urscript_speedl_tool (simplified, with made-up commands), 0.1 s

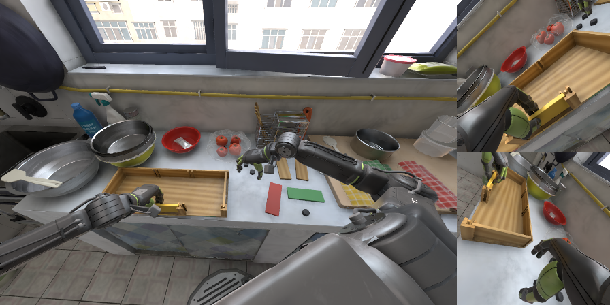R 87 519 395, 0 100 -1, -86 0 51, 73, tips 15 3 125, 24 91 125, 6 90 125, -10 40 66, -21 39 60. L -267 549 266, 1 100 3, -8 3 -100, 3, tips 15 -37 124, 23 -55 125, 6 -55 125, -10 -43 56, -22 -42 51. Base. Head -25 45. Camera 612, 0 71 71, 100 0 0

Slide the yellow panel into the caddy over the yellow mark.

right: speedl(in_tool([0.000, 0.000, 0.000, 0.00, 0.00, 0.00]), a=5)
right: rq_move(61)
right: set_thumb([0.000, 0.000, 0.000])
right: set_index([0.000, 0.000, 0.000])
right: set_middle([0.000, 0.000, 0.000])
right: set_ring([0.000, 0.000, 0.000])
right: set_little([0.000, 0.000, 0.000])
left: speedl(in_tool([0.001, 0.000, 0.019, 0.00, 0.00, 0.00]), a=5)
left: rq_move(255)
left: set_thumb([0.000, 0.000, 0.000])
left: set_index([0.000, 0.000, 0.000])
left: set_middle([0.000, 0.000, 0.000])
left: set_ring([0.000, 0.000, 0.000])
left: set_little([0.000, 0.000, 0.000])
set_base([0.000, 0.000, 0.00])
set_head([0.00, 0.00])
